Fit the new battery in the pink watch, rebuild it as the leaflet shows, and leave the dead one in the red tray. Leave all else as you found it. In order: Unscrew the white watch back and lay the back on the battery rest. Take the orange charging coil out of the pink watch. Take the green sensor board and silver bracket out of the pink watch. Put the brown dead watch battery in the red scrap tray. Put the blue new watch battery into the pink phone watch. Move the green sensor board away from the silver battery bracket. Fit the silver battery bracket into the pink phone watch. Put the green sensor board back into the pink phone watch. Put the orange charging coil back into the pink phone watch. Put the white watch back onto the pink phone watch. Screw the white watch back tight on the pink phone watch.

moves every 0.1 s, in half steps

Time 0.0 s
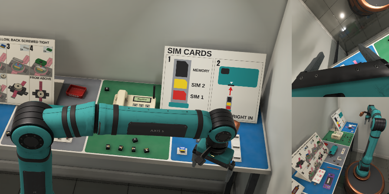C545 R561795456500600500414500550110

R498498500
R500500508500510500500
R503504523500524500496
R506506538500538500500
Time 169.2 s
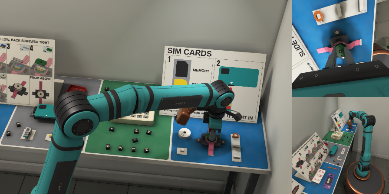C545 R573826524500600500490500401025

R501500496
hold
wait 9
R496498499
R496500499
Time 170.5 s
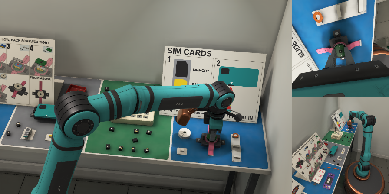C545 R574826524500600500490500401025

hold
R498500500
hold
R498500498
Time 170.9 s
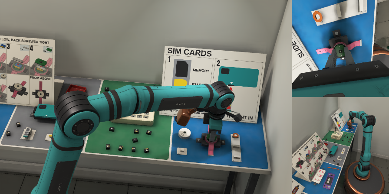C545 R574826524500600500490500401025

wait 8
R498498500
hold
R498500500
R498502500
R498504500
hold
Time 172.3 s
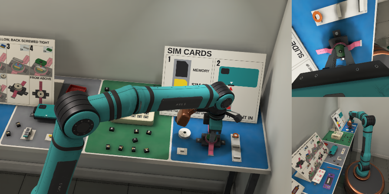C545 R574827524500600500490500401025

R498504500
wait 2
R498502500
R498500500
R498498500
hold
R498498500500500500514
R498498500500500500509
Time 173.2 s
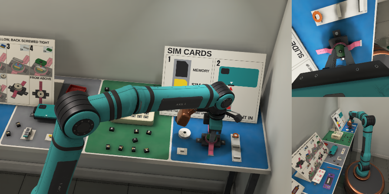C545 R574827524500600500490500401036

hold
hold
R496496499
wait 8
R498494500
R498492500
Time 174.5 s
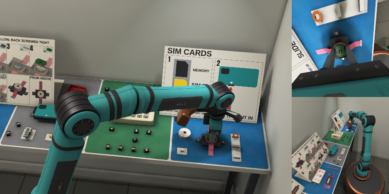C545 R574827524500600500490500401034

R498488500
R498484500
R502482500
R508480500
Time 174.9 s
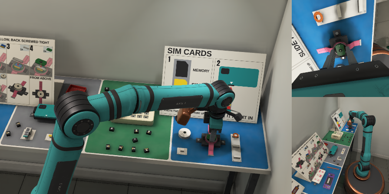C545 R574825524500600500490500401034

R522486503
R534490506
R549494511
R558496513
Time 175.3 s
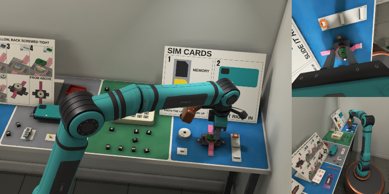C545 R578823524500600500490500401034

R562498514
R564500515
R564504517500500498500
R562510516
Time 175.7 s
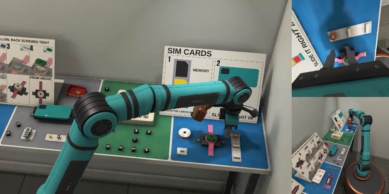C545 R591824528499600500489500401034

R553516512
R541520509
R525520506
R516518504
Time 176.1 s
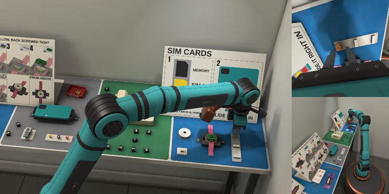C545 R598827530500600500489500401034

hold
hold
R498500500
hold
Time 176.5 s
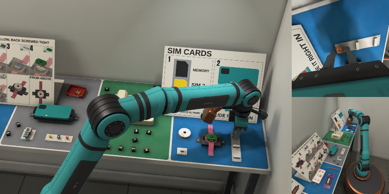C545 R600829530500600500490500401034

hold
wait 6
R498498500
R498500500500500500495
R498502500
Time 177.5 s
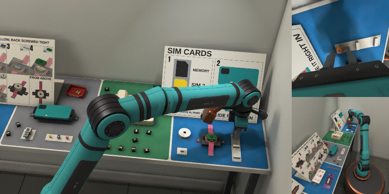C545 R600829530500600500490500401033

R498502500
hold
R498500500
R498498500
